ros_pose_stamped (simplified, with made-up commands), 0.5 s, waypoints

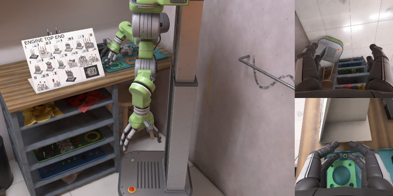R 331 -386 847, 54 30 -79, 48 -88 0, 21, tips 18 -19 147, 18 19 147, -18 18 147, -18 -19 146. L 95 469 924, 0 0 -100, 93 37 0, 126, tips 18 74 147, 18 -74 147, -18 -74 147, -18 74 147. Base. Camera 103 1475 1782, -2 -84 -54, -100 1 2
right_pose: {position: {x: 0.3311, y: -0.3864, z: 0.8473}, orientation: {x: -0.916, y: -0.236, z: -0.314, w: 0.082}}
right_gripper: {position: 0.0211}
right_thumb: {thumb_x: 0.0184, thumb_y: -0.0186, thumb_z: 0.1467}
right_index: {index_x: 0.0184, index_y: 0.0185, index_z: 0.1467}
right_middle: {middle_x: -0.0184, middle_y: 0.0183, middle_z: 0.1469}
right_ring: {ring_x: -0.0184, ring_y: -0.0189, ring_z: 0.1464}
left_pose: {position: {x: 0.0954, y: 0.4687, z: 0.9241}, orientation: {x: 0.560, y: 0.828, z: 0.000, w: 0.001}}
left_gripper: {position: 0.1261}
left_thumb: {thumb_x: 0.0184, thumb_y: 0.0740, thumb_z: 0.1466}
left_index: {index_x: 0.0184, index_y: -0.0741, index_z: 0.1465}
left_middle: {middle_x: -0.0184, middle_y: -0.0741, middle_z: 0.1465}
left_ring: {ring_x: -0.0184, ring_y: 0.0741, ring_z: 0.1465}
base: {forward: 0.0000, left: 0.0000, turn_left: 0.000}

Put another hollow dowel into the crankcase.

right_pose: {position: {x: 0.3336, y: -0.3908, z: 0.8295}, orientation: {x: -0.916, y: -0.236, z: -0.314, w: 0.082}}
right_index: {index_x: 0.0184, index_y: 0.0180, index_z: 0.1466}
right_middle: {middle_x: -0.0184, middle_y: 0.0178, middle_z: 0.1468}
right_ring: {ring_x: -0.0184, ring_y: -0.0189, ring_z: 0.1463}
